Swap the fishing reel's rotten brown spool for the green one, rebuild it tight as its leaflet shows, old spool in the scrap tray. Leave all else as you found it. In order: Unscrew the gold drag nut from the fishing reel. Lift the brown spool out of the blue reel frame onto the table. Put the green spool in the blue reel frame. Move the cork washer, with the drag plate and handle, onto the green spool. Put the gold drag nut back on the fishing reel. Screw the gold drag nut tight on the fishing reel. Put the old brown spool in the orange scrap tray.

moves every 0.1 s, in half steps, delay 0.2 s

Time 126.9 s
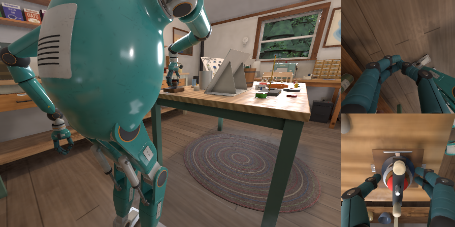C517 R506524519500600500436500424073t500454646i512544647m488545647e540452454 L338613435500600500591500542000t500504645i512497646m488497646e327484419

Rt500505500i500496500m500495500
Rt500505500i500495500m500495500
Rt500505500m500495500
Rt500505500i500495500m500495500
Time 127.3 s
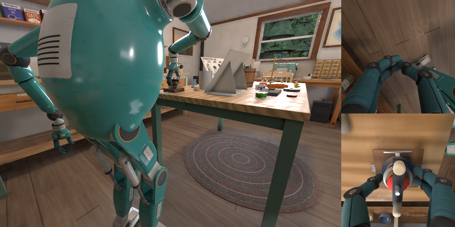C517 R506524519500600500436500424063t500460646i512540647m488539647e540452454 L338613435500600500591500542000t500504645i512497646m488497646e327484419

Rt500505500i500495500m500495500
Rt500505500i500495500m500495500
Rt500505500i500494500m500495500
Rt500500499i500494500m500494500
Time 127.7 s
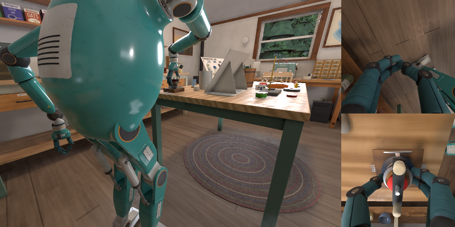C517 R506524519500600500436500424052t500465646i512535647m488534647e540452454 L338613435500600500591500542000t500504645i512497646m488497646e327484419

Rt500499500i500494500m500494500
Rt500503499i500497499m500498499
R500490500t500510499i500496499m500497499
R500478500t500516497i500493498m500494498
